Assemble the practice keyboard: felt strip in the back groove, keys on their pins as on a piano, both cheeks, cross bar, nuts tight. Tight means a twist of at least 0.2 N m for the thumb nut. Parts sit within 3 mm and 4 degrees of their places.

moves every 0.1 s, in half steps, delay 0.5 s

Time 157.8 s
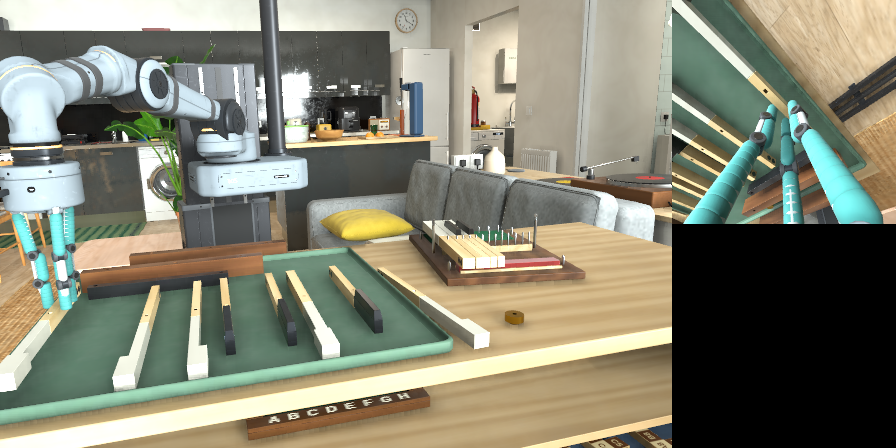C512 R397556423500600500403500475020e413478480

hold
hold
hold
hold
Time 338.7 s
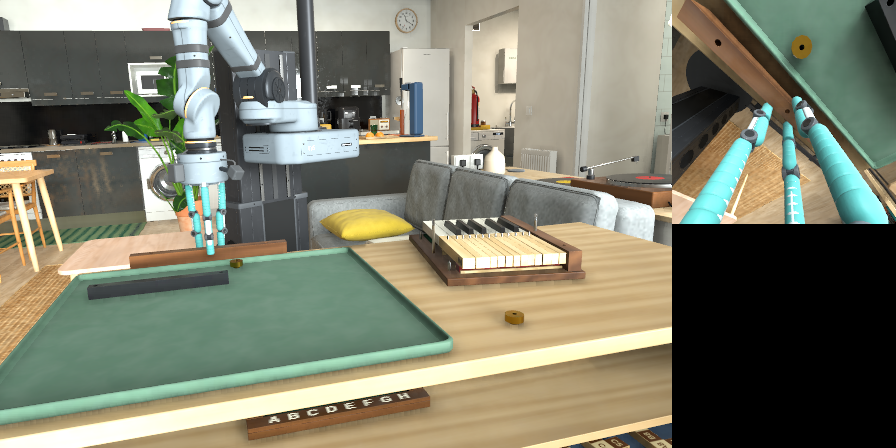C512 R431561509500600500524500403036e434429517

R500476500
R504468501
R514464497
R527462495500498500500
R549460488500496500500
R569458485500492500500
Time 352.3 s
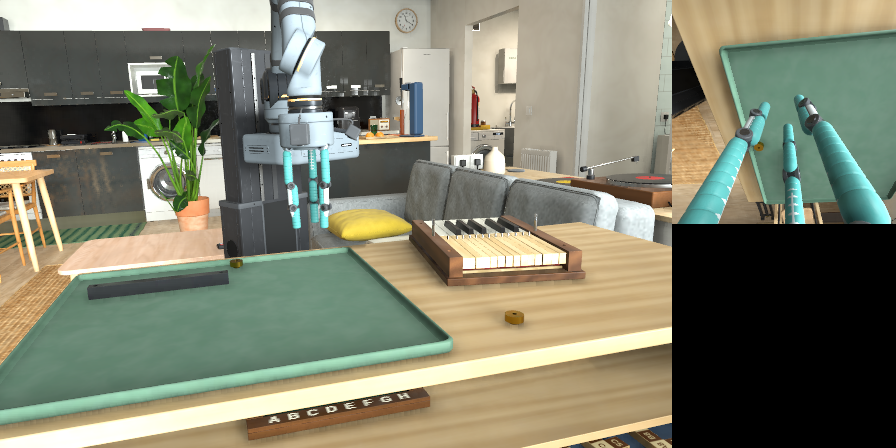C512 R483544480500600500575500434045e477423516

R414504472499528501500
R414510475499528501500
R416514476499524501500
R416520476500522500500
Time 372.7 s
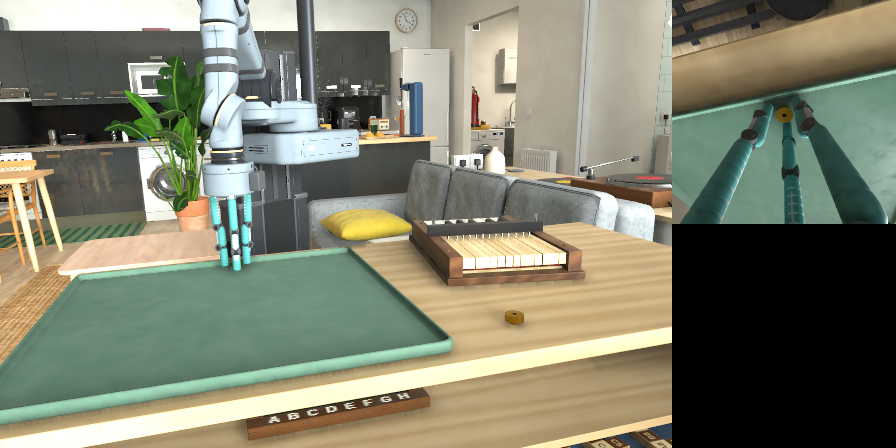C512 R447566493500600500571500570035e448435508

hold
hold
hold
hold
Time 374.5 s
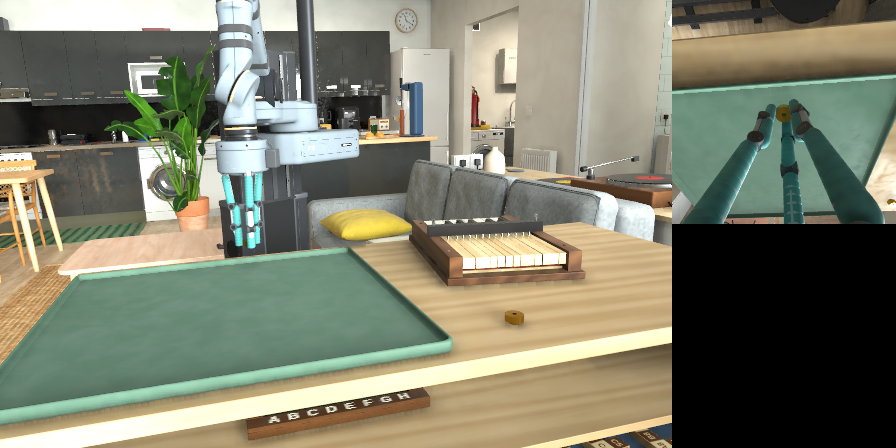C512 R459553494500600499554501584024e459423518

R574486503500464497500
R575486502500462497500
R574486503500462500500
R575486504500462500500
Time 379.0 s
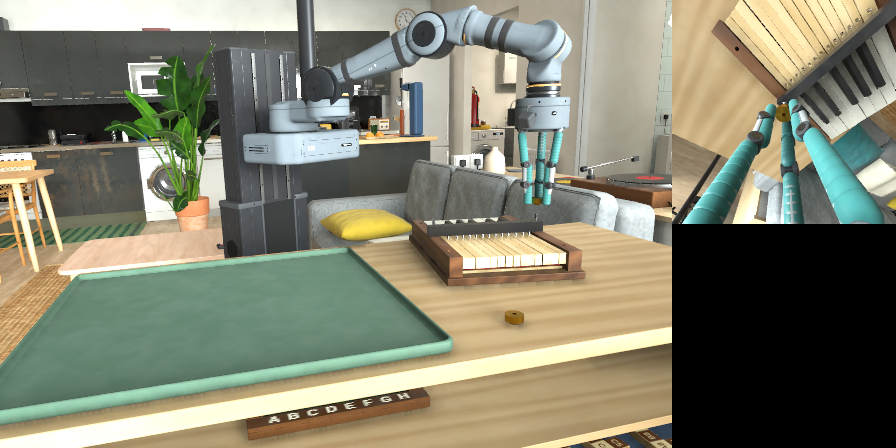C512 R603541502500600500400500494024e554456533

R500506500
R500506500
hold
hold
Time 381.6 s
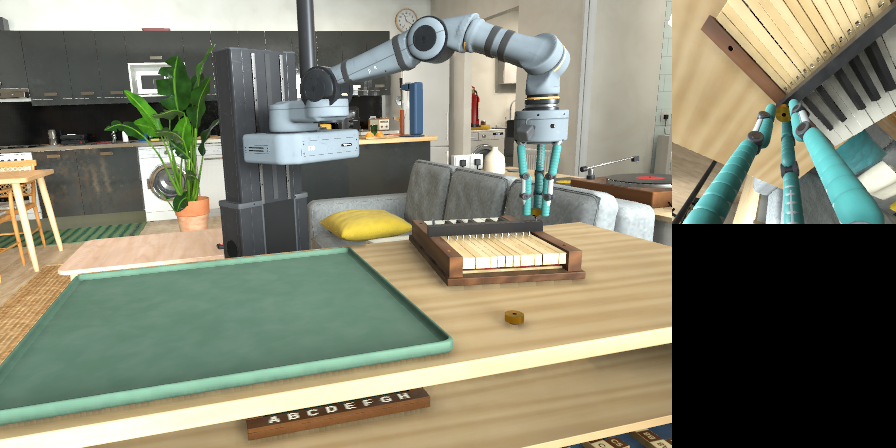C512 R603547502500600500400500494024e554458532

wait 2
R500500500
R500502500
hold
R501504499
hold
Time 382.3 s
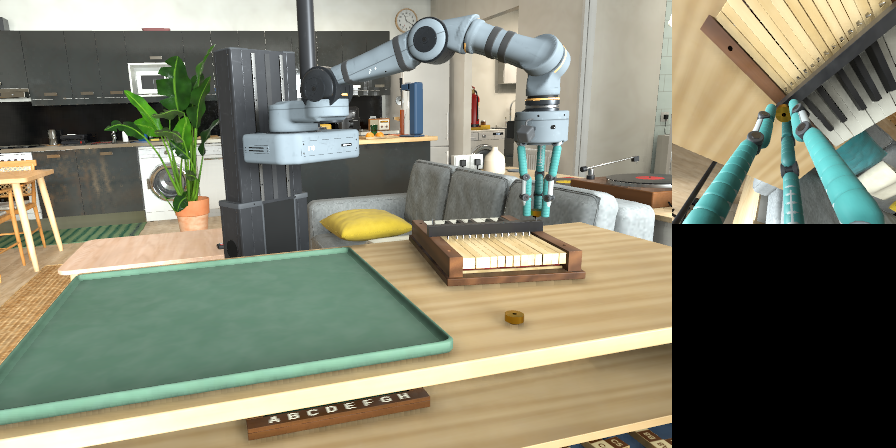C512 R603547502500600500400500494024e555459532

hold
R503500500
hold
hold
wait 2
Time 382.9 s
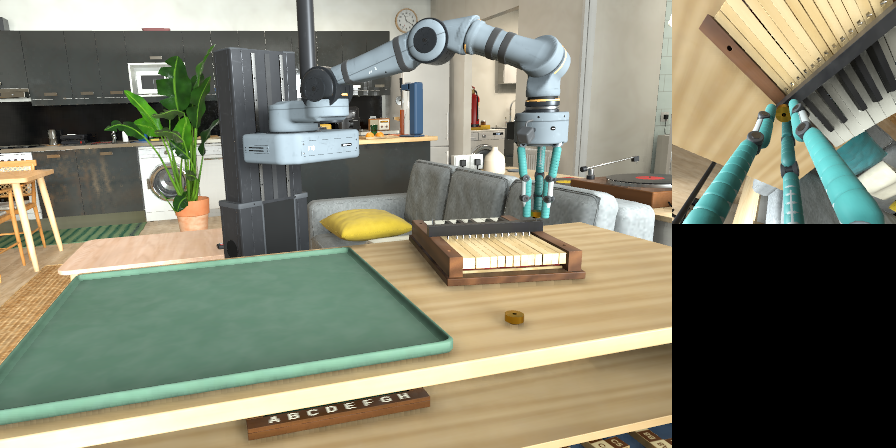C512 R603548502500600500400500494024e555459532

R500502500
hold
R500502500
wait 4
R500502500
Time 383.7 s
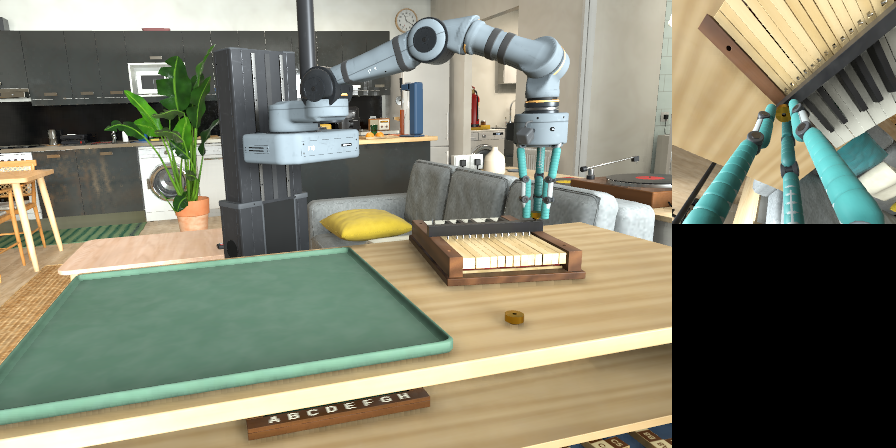C512 R603548502500600500400500494024e555459532

hold
R499504501
R497506500
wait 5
R497506500501522501500
R497506500501548501500
R497506500500570500500
R497506500500584500500
R497506500501590501500e496506496
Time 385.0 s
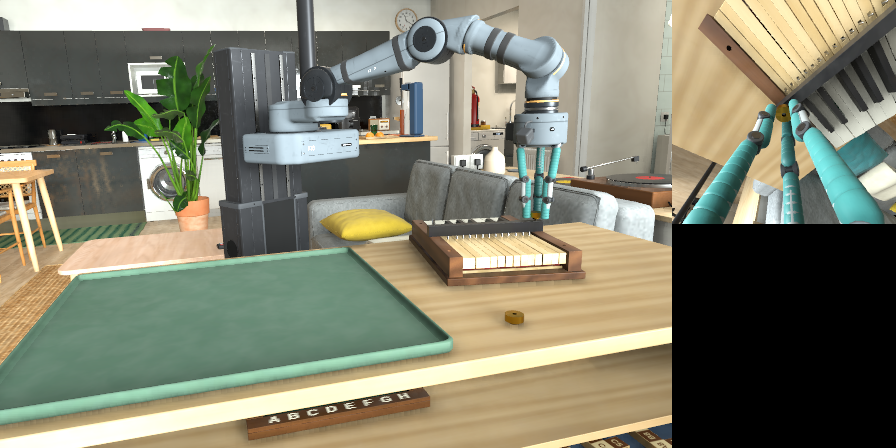C512 R603548502500600500400500494024e554459532

R497506500503592500500
R497506500501592499500
R497506500501592501500
R500506500501592501500
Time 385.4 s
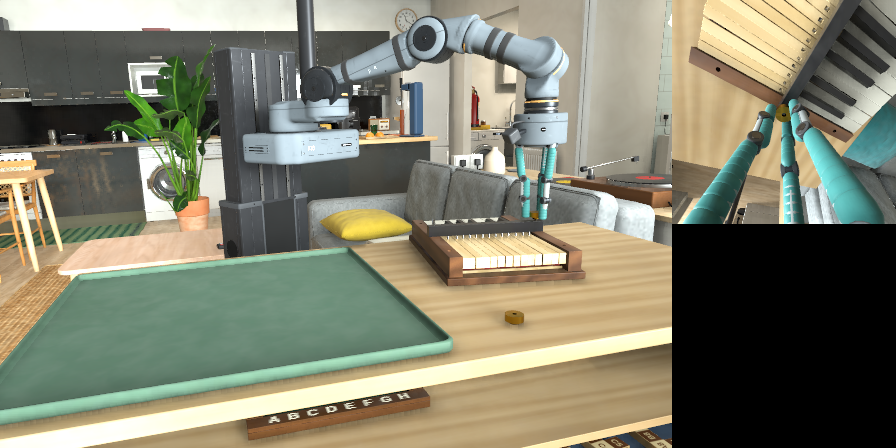C512 R603548502500600500409500541024e555458532

R500506500500592500500
R499504499500594500500
R499504499501592499500
R499504499501592499500
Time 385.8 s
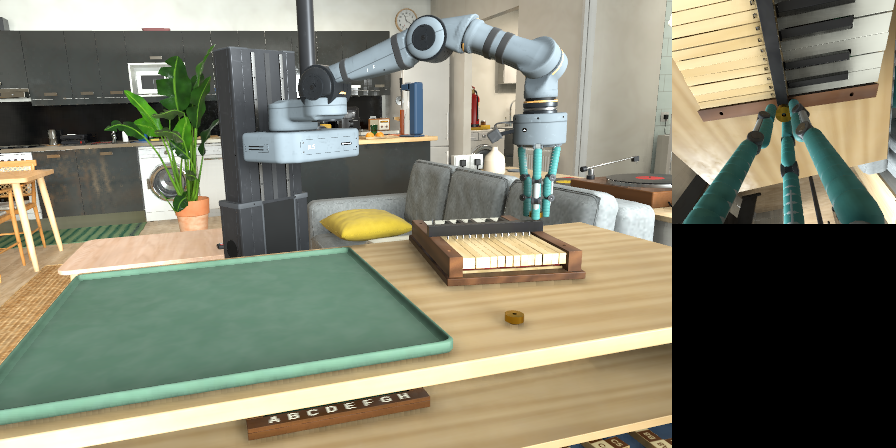C512 R603548502501600500455500589024e554458532

R499504499500588500500
R499504499500572500500
R499504499500552500500
R499504499500528500500
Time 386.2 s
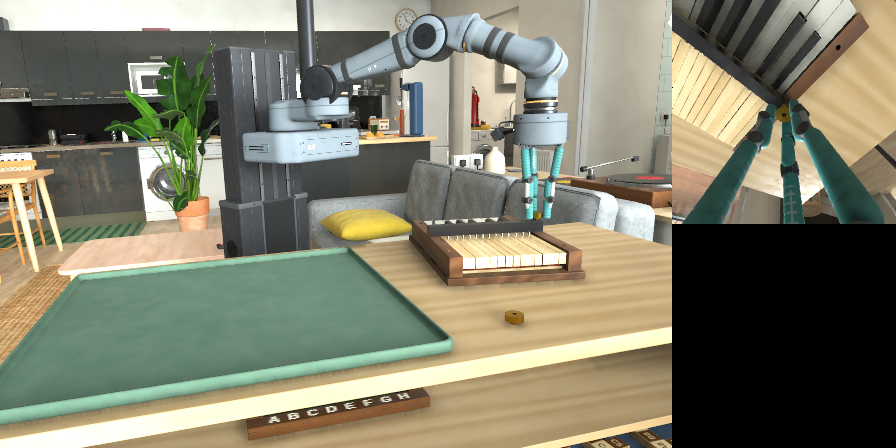C512 R603548502501600500514500599024e555457532

hold
R499504499500502500500
hold
R499504499500504500500
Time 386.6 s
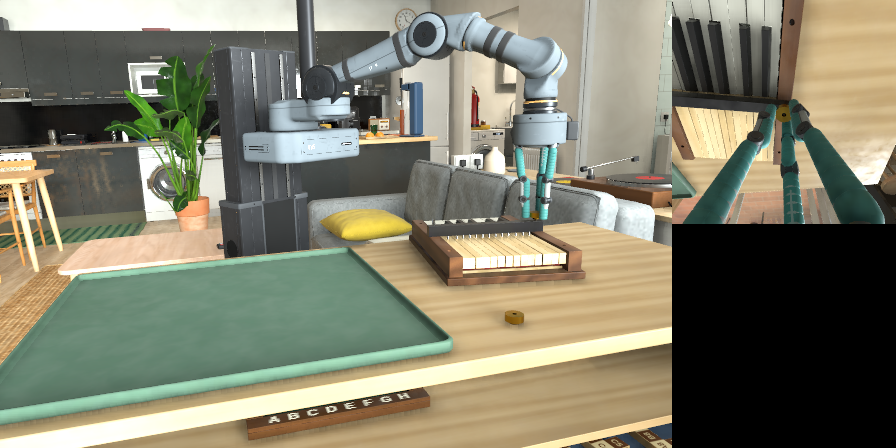C512 R603548502501600499570500572024e555456533

R500504500500524500500
R500504500500548500500
R500504500500572500500
R500506500501588499500
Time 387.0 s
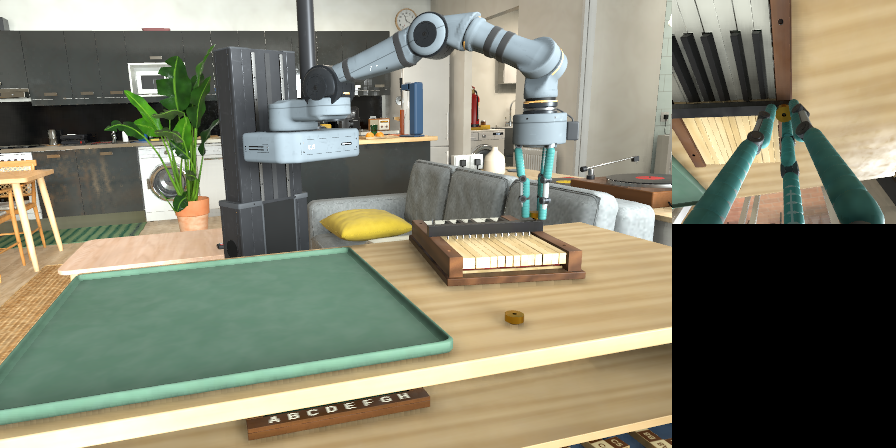C512 R603548502501600499573500569024e555456533

R499506499501594499500
R499506499500594500500
R499506499500596500500
R499506499500596500500
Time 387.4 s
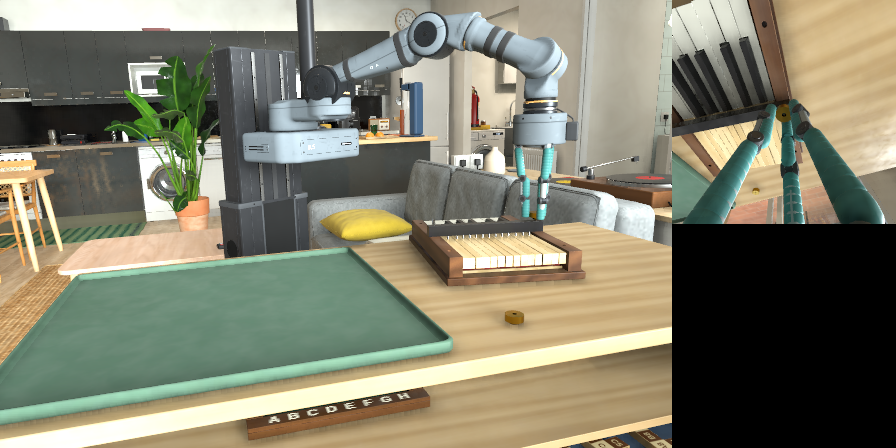C512 R603548502500600499591500541024e555456533

R497504500500596500500
R497504500500596500500
R499504499500596500500
R499504499500596500500
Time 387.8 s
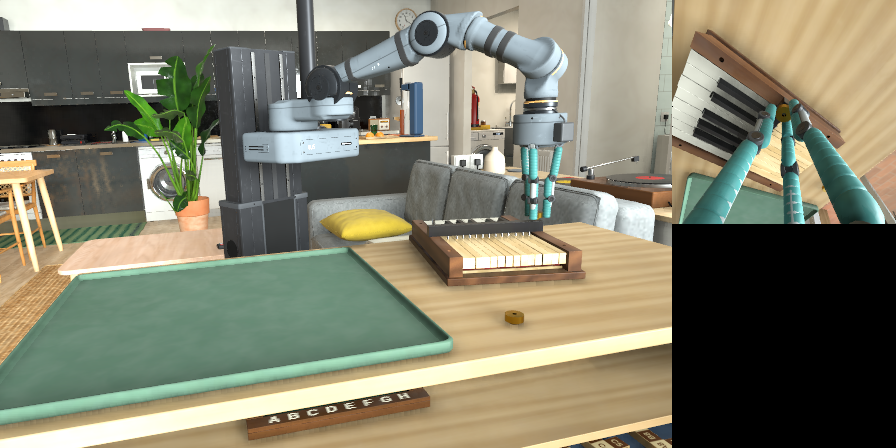C512 R603548502500600499598500480024e556455534

R500504500500598500500
R500504500500598500500
R499504501500596500500
R499504501500592500500
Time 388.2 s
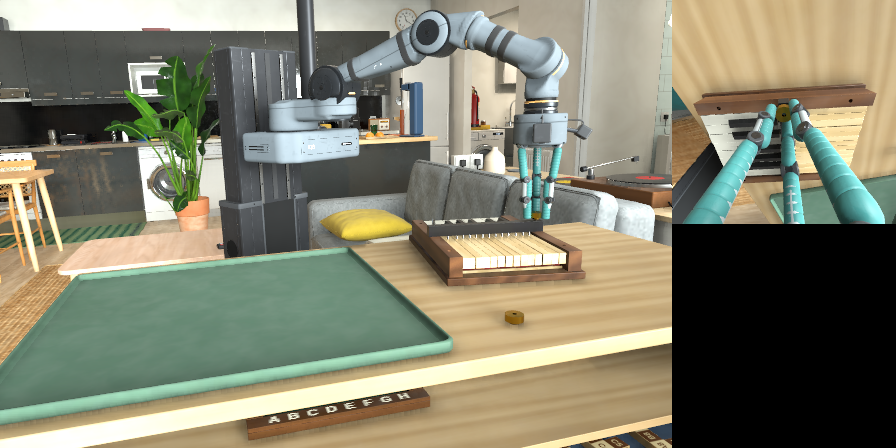C512 R603548502500600499560499420024e557455535

R499504501500576500500
R499504501500554500500
R499504501500530500500
hold
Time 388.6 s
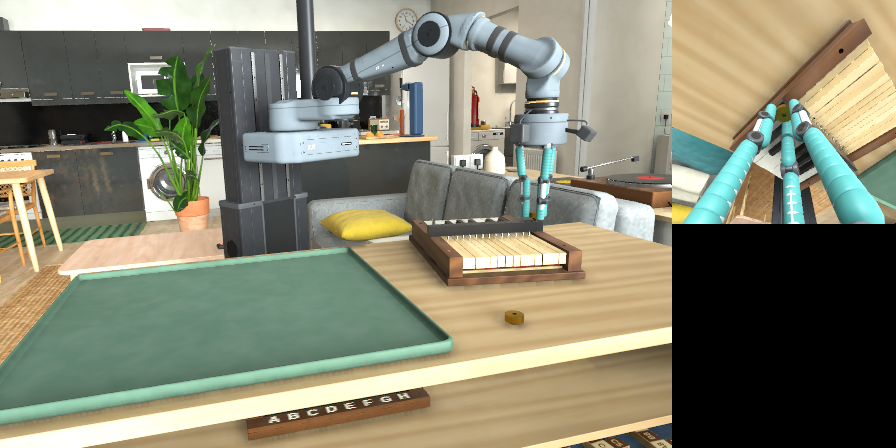C512 R603548502499600499483499401024e558456536

hold
hold
R497502500
R499500501
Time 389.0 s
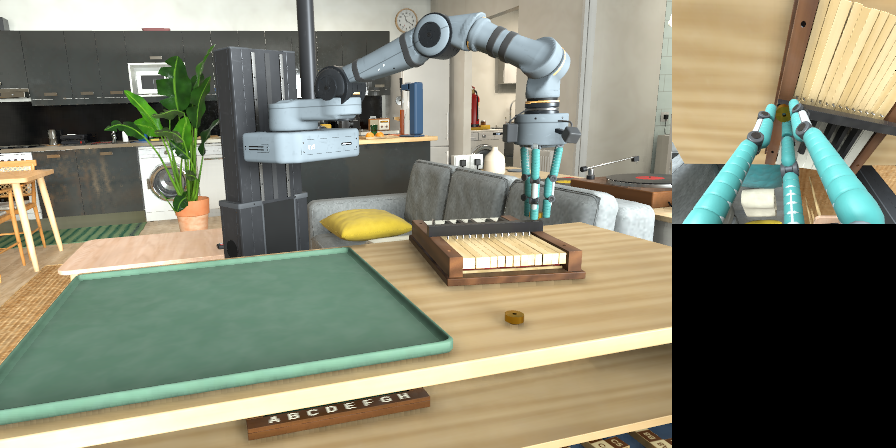C512 R603548502499600500445499416024e559456537

R500498500
hold
R500496500
hold
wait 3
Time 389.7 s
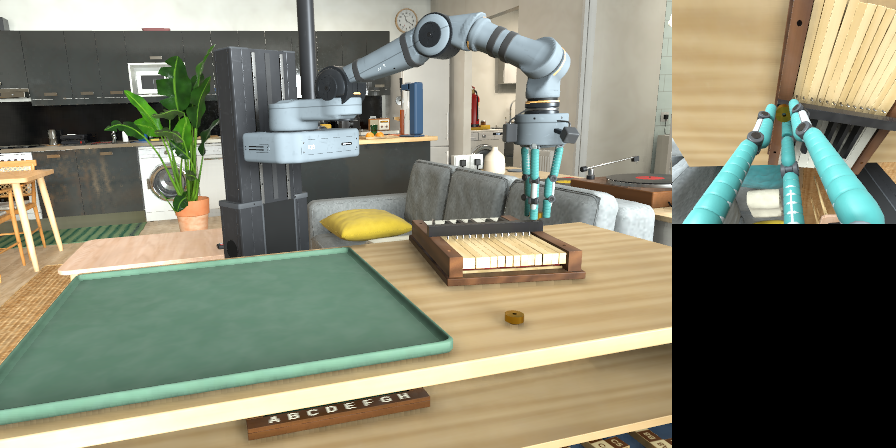C512 R603548502499600500443499417024e559456537

hold
R500498500
R500500497
hold
hold
R500500497500500500515
R500500497500500500508
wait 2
R500502503500496500500
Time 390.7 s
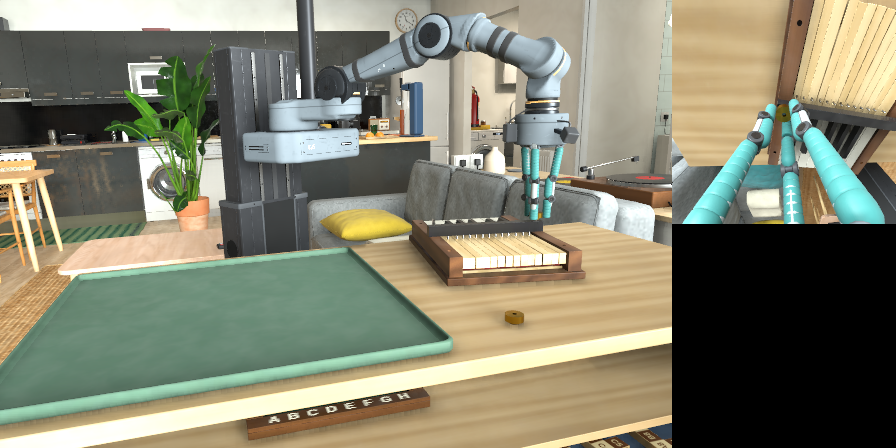C512 R603548502499600500444499417024e559456536

R500500503500474500500
R501500501500448500500
R500500500500422500500
R499500499500404500500e491502489
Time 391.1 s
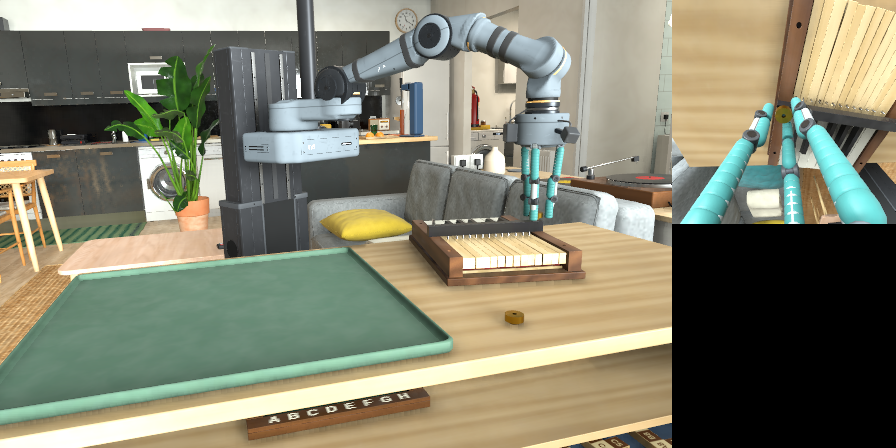C512 R603548502499600500444499417033e559456536

R500500500500398500500
R500500500503396500500
R499498501503396500500
R499500501500396500500
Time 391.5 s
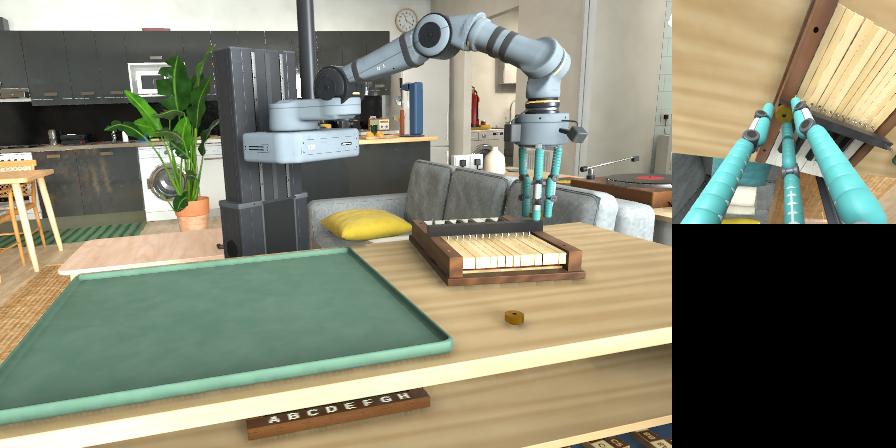C512 R603548502499600500468499405033e559456536

R500500500499396499500
R500500500500398500500
R499500499500396500500
R499502499500396500500
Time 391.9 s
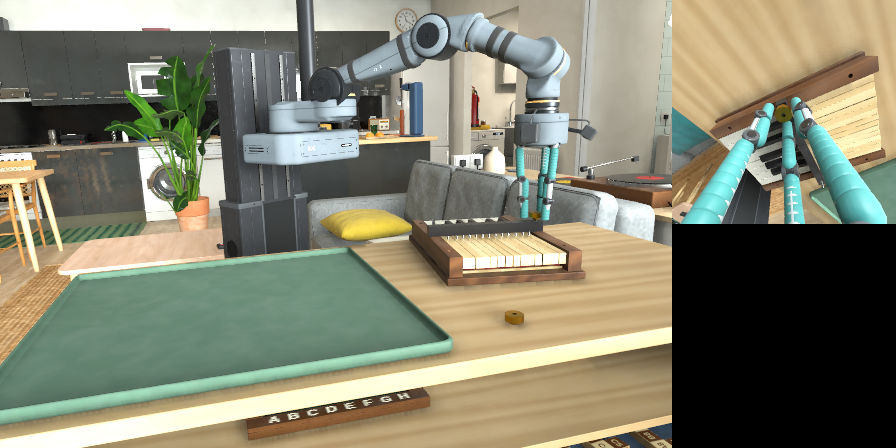C512 R603548502499600500544500410033e557457535

R499500499501398501500
R501500501501398501500
R501502499500396500500
R500500500500394500500
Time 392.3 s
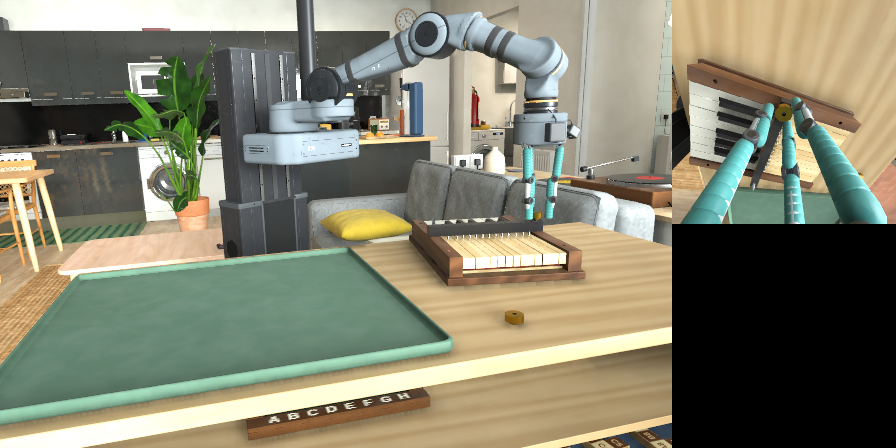C512 R603548502500600499597500478033e556456534

R500498500500396500500
R500500500500396500500
R500502500501396501500
R500500500501398501500
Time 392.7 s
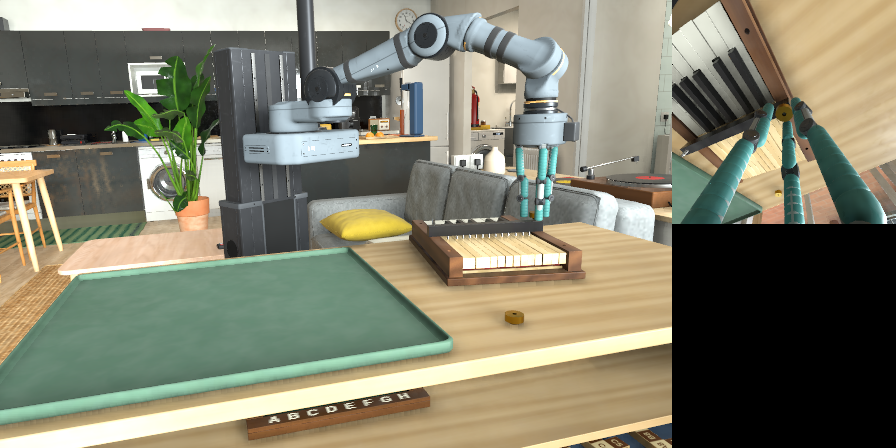C512 R603548502500600499590500544033e555457533

R500500500500396500500
R499500501500396500500
R499500501500396500500
R501500499500396500500
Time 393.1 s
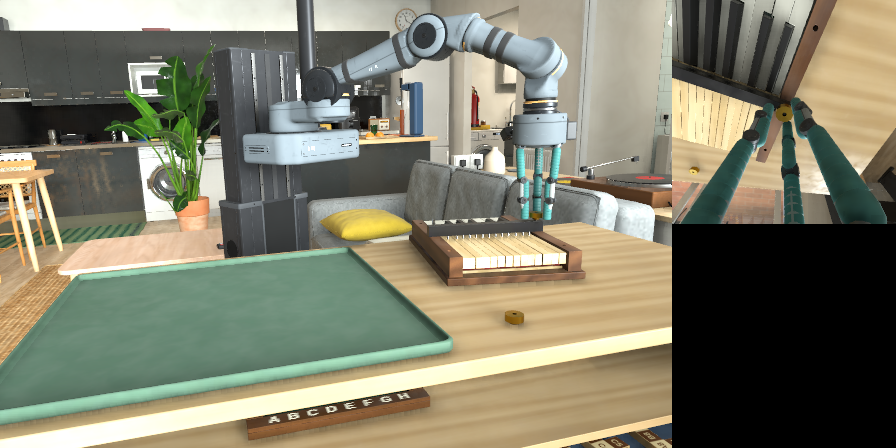C512 R603548502501600500531500595033e555457533

R501500499500398500500
R500500500500396500500
R500500500500396500500
R501500501500400500500
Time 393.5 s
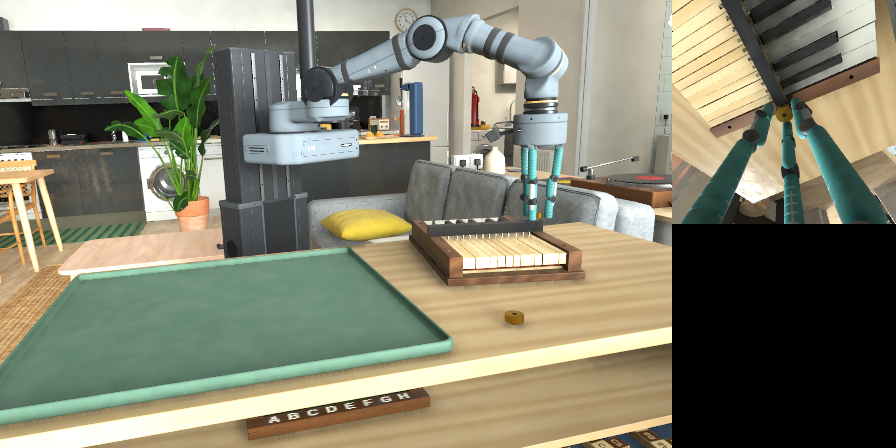C512 R603548502500600500454500589033e554458532

R501500501500418500500
R500500500500440500500
R499500499499470501500
hold
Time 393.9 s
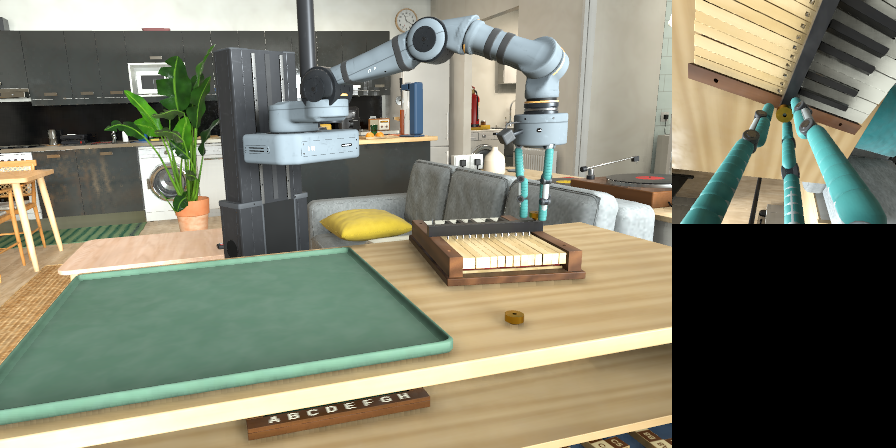C512 R603548502500600501405500530033e554459532

R500502500500500500500
hold
R500500500500500500489
hold
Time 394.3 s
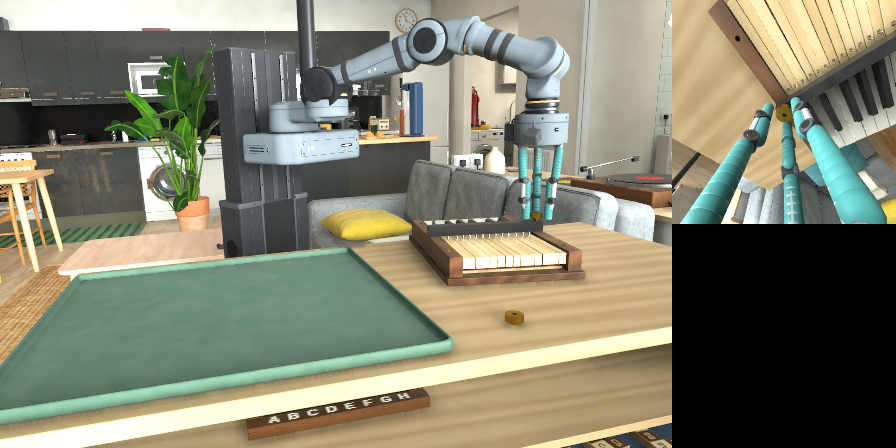C512 R603548502500600501403500476033e554459532

hold
hold
hold
hold
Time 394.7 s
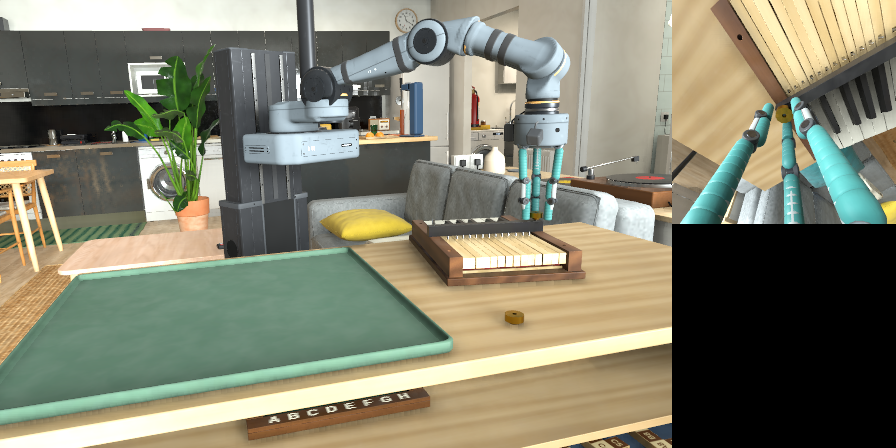C512 R603548502500600500403500475032e555460532

R501500499500504500494
R501500499500524500500
R501500499500550500500
R501500499500574500500
R501500499500590500500e497500497
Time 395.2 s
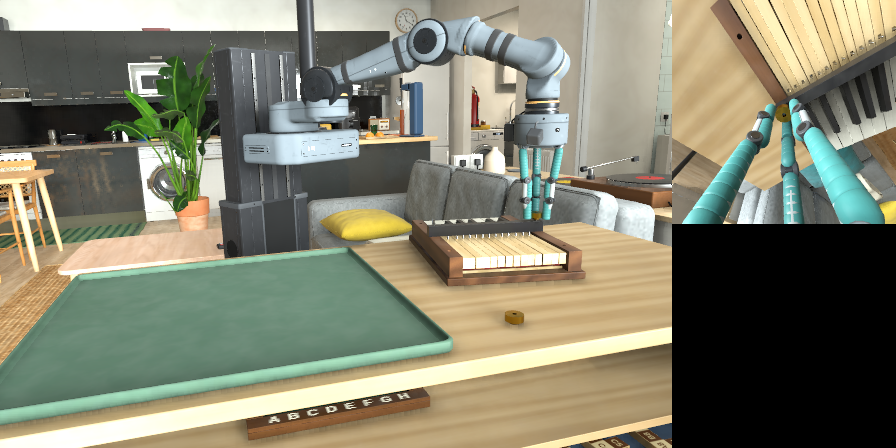C512 R603548502500600500403500475026e555460532

R500500500500598500500
R500498500500598500500
R501498499500598500500
R501498499500598500500
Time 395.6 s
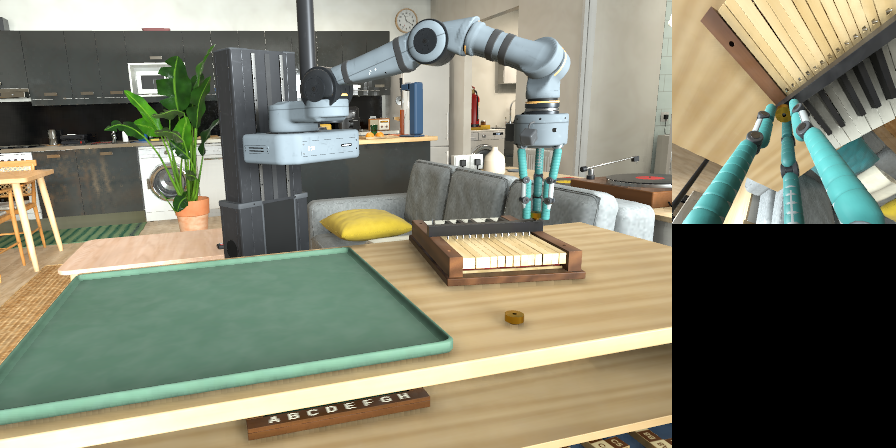C512 R603548502499600501400500494025e555460532

R501498499500598500500
R501498499499598499500
R500498500499598499500
R501498501500598500500e499502501
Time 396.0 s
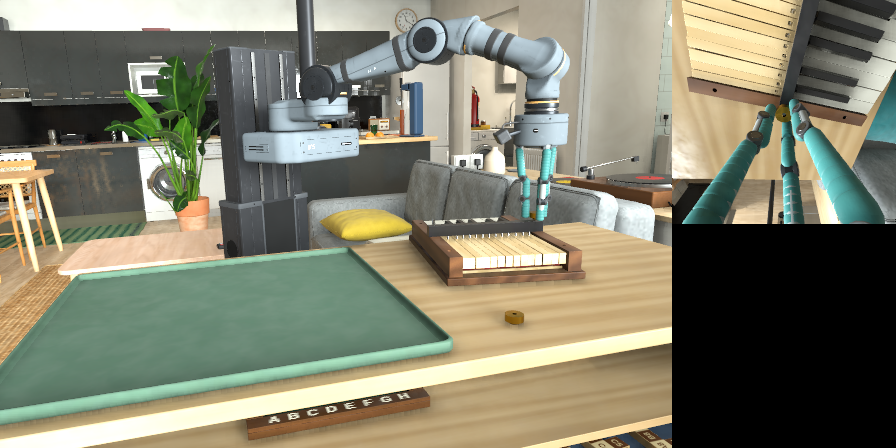C512 R603548502500600501420500560026e555459532

R501498499500596500500
R500498500500598500500
R500498500500598500500
R500498500500598500500
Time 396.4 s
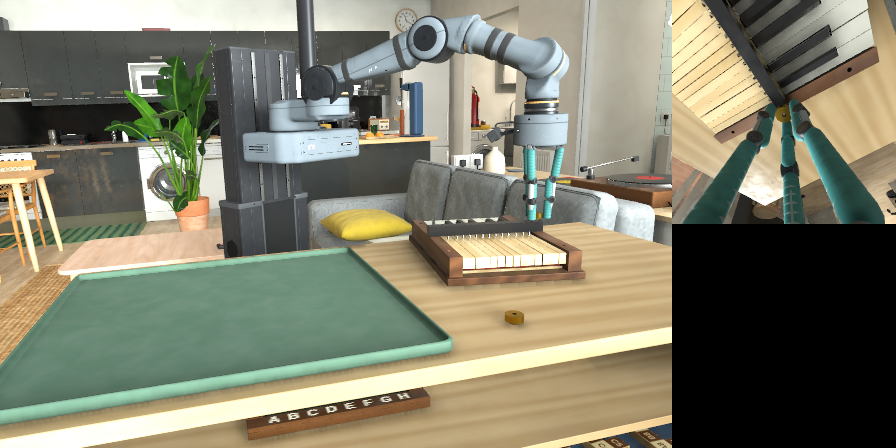C512 R603548502501600500491500600026e555457532

R500498500499598499500
R499498499499598499500
R500498500500598500500
R500498500500598500500
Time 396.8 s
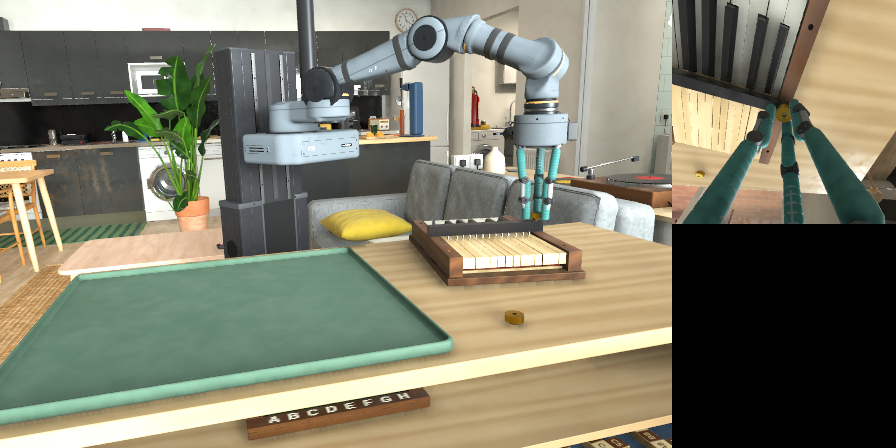C512 R603548502500600500561500579025e555458533

R500498500500598500500
R500498500500596500500
R500498500500596500500
R500498500500598500500
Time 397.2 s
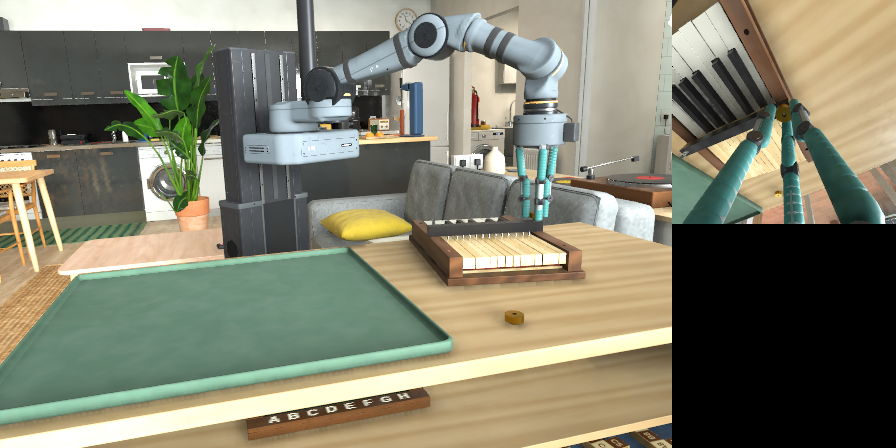C512 R603548502500600499597500526025e555456533

R500498500500598500500
R500498500500596500500
R500498500500598500500
R500498500500598500500
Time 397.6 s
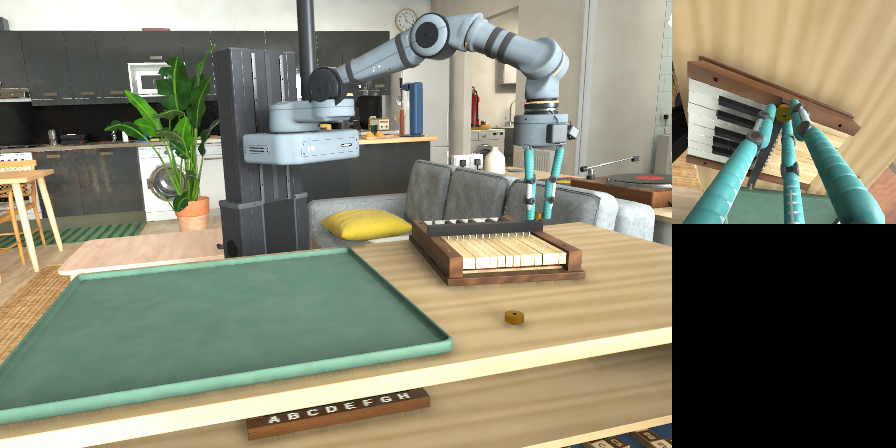C512 R603549502500600500589500454025e556456534

R500498500500598500500
R500498500499594501500
R500498500499578501500e499500499
R500496500500556500500
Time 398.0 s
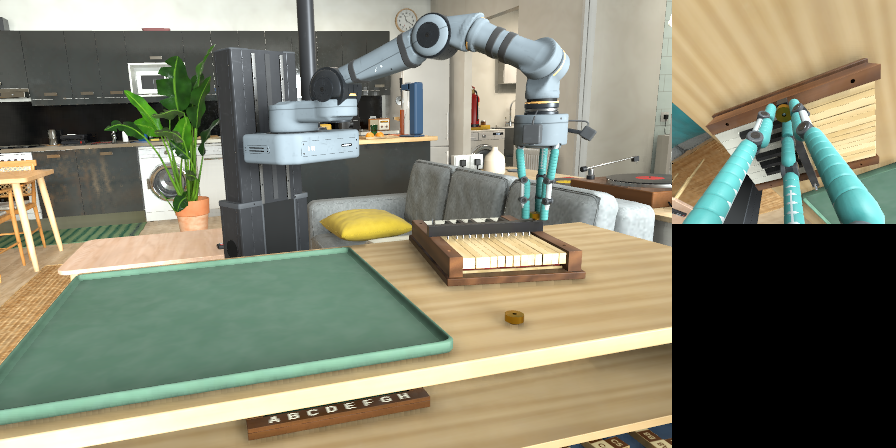C512 R603549502500600500525500403025e558456535

R500496500501530499500
hold
hold
hold
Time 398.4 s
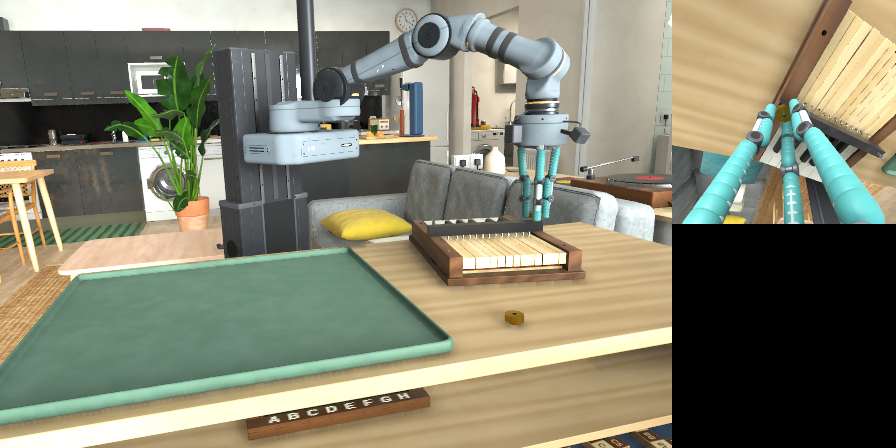C512 R603549502499600500455500410025e558456536

hold
hold
R499494501
hold
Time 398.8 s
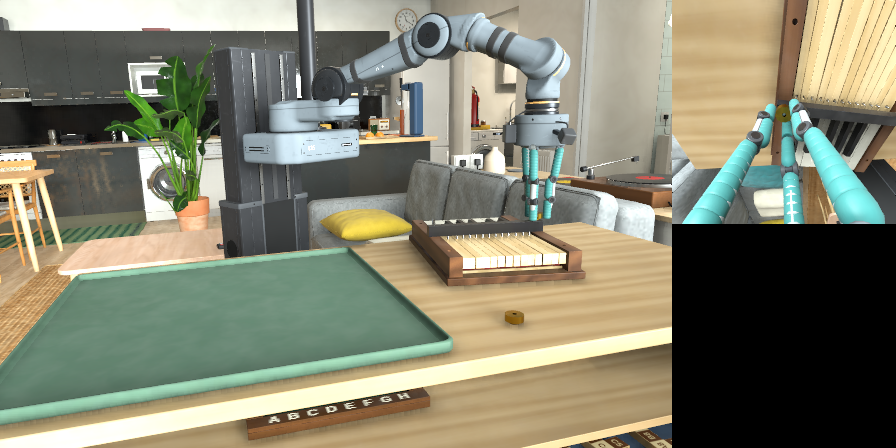C512 R603549502500600501439500421025e558456535

hold
R499492501500500500515
R499492501500500500507
hold
R497500500
R499504499500496500500
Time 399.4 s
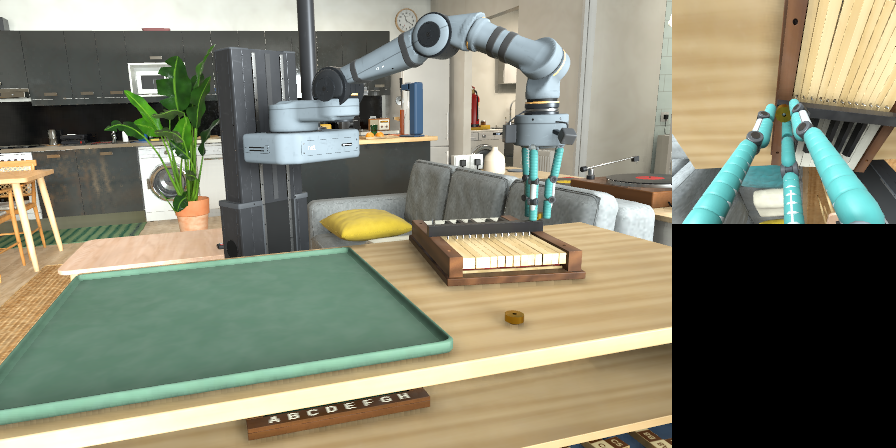C512 R603549502500600500439500420025e558456535

R500504500500474500500
R501500501500446500500
R501500499499420501500
R501500499499404501500
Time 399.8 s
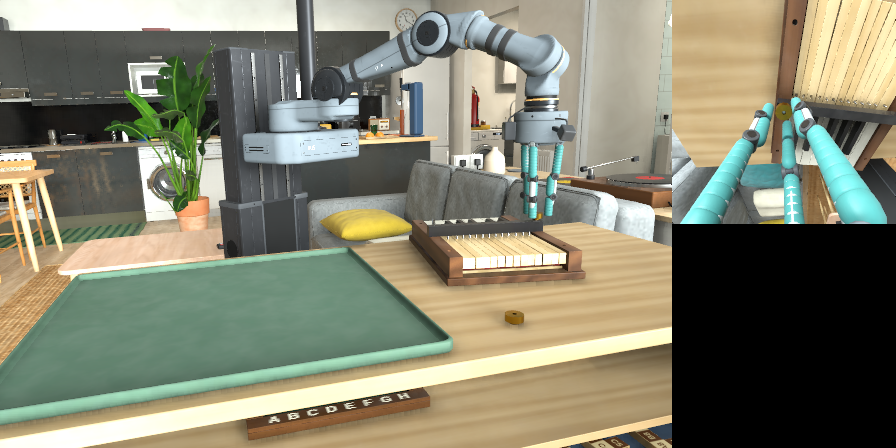C512 R603547503500600500439500420033e558455535

R501500501500398500500
R499500499501394499500
R499500499500394500500
R499500499500396500500
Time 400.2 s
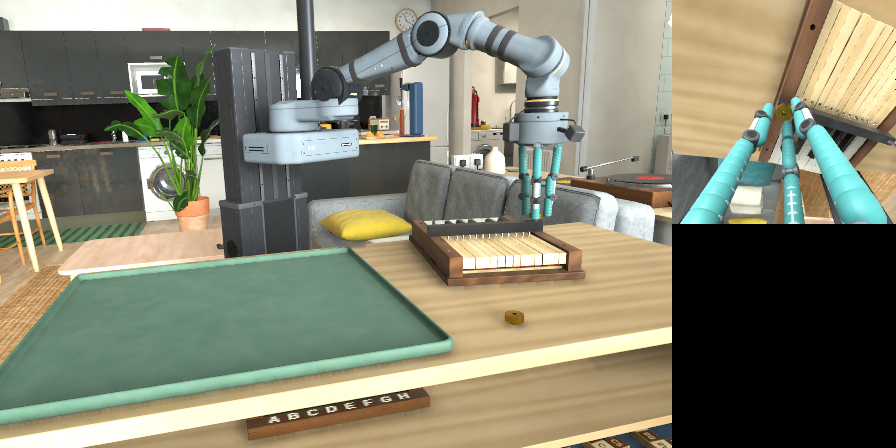C512 R603548502499600500473499404033e557456535

R501500501501396501500
R500500500500394500500
R501500501500394500500
R500498500500396500500
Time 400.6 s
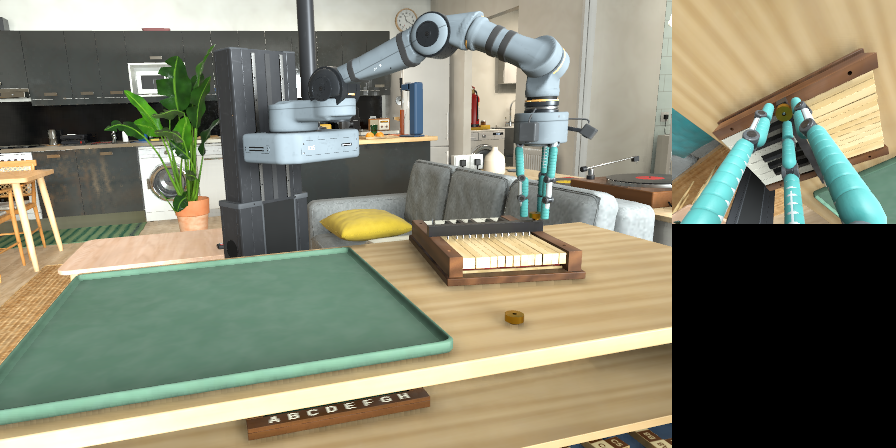C512 R603548502500600499541500409033e557456535

R501500501501396501500
R500500500500396500500
R500500500501394499500
R497500500501396501500
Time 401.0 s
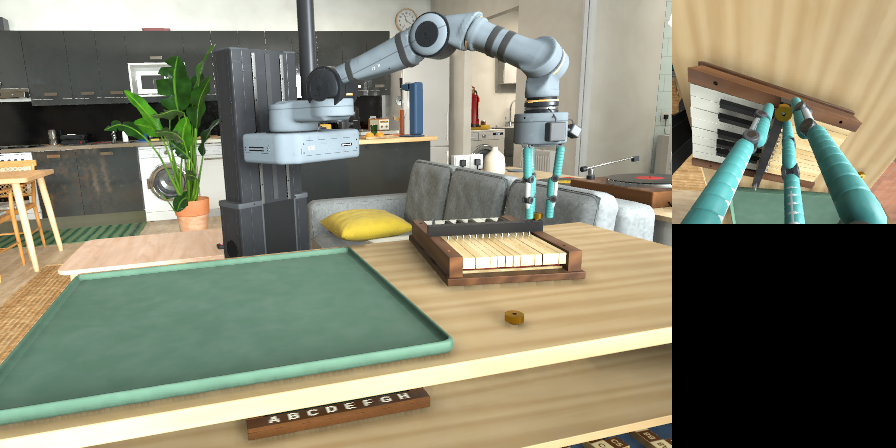C512 R603548502500600499594500466033e556456534

R499502499500396500500
R501502501500394500500
R499500501500394500500
R499500501500394500500
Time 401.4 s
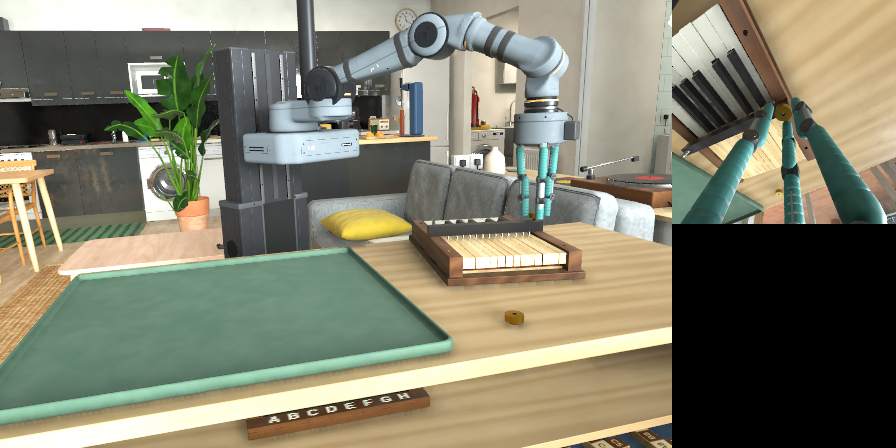C512 R603548502501600499590500543033e555456533

R500500500500394500500
R500500500501396501500
R499498499500396500500
R499498499500394500500
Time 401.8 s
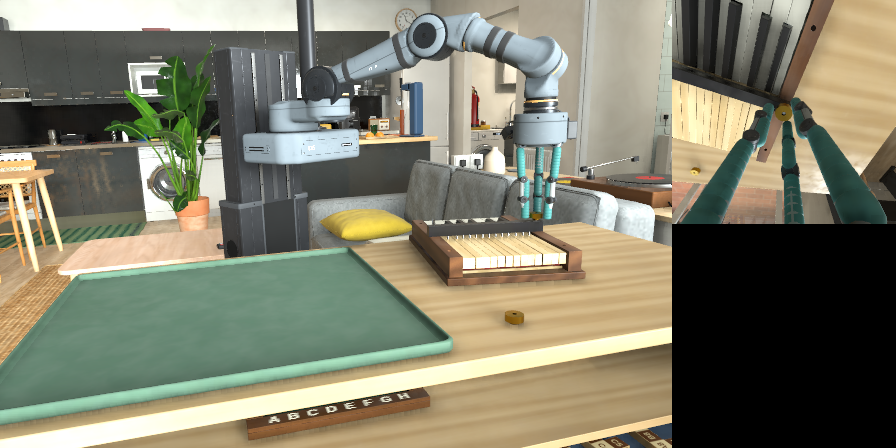C512 R603548503501600500522500597033e554457533

R500500500500394500500
R501502501500394500500
R503502500500394500500
R500500500499400501500
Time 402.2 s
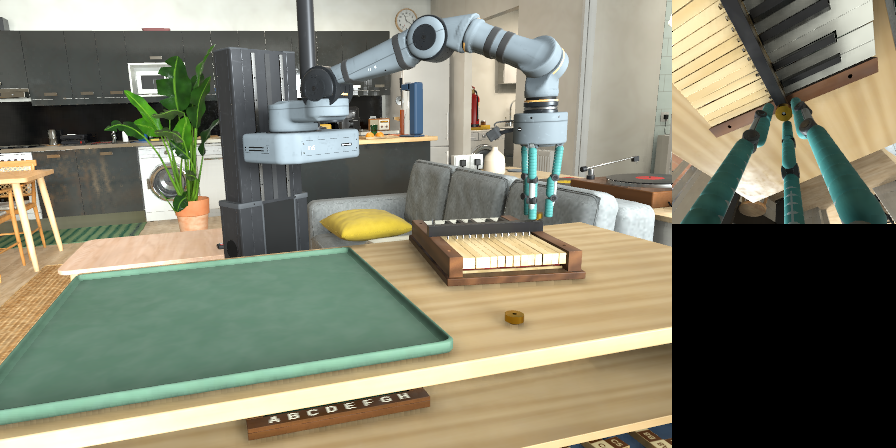C512 R603548502501600501446500584033e554458532

R499500499500418500500
R500500500500440500500
R499500499500468500500
hold
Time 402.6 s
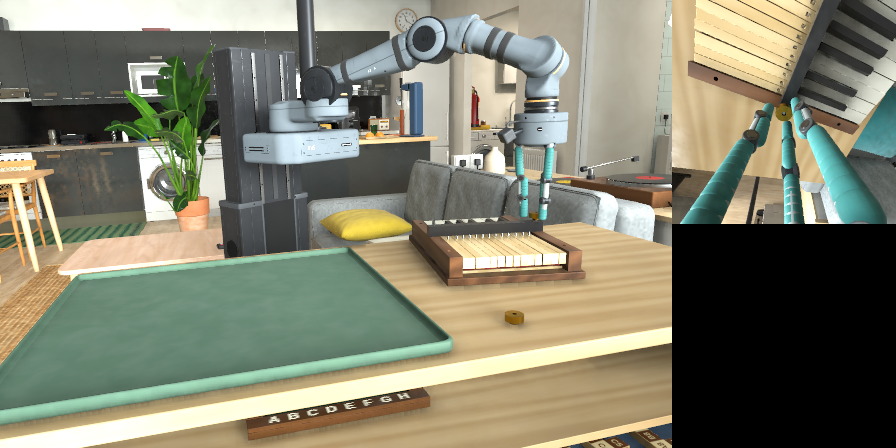C512 R603548502500600501404500529033e554458532

hold
hold
hold
hold
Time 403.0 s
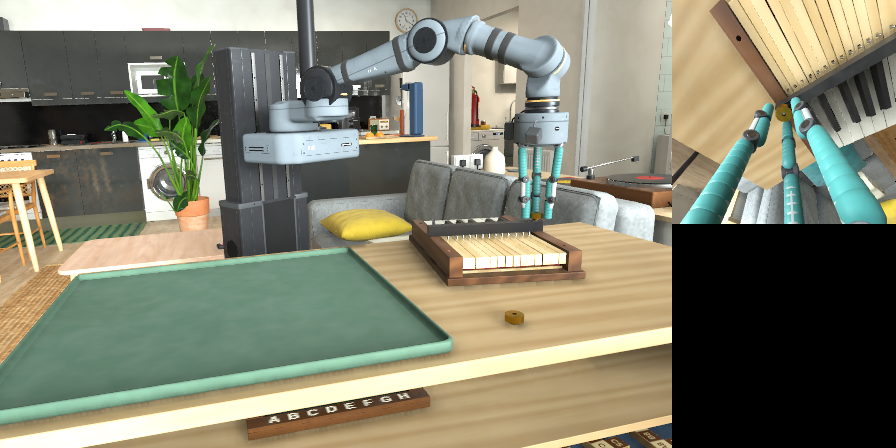C512 R603548502500600501404500473033e555459532

R500504500
hold
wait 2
R500500500500500500489
hold
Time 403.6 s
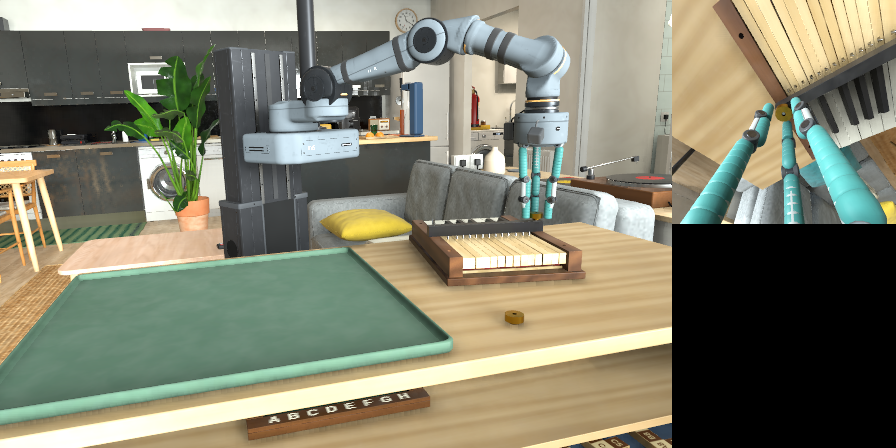C512 R603548502500600501404500473033e555459532

hold
hold
hold
R500500500500500500494
